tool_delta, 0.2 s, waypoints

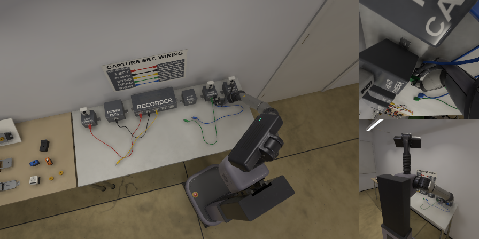R 261 1474 747, -99 6 11, 4 99 -14, 5, tips 10 30 104, 22 47 105, 5 50 106, -8 37 47. Base. Camera 1514, 1 93 38, 100 -1 0

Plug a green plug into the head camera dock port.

R497500500501500499495t508534482i494483491m499483491r500500500 B500500500
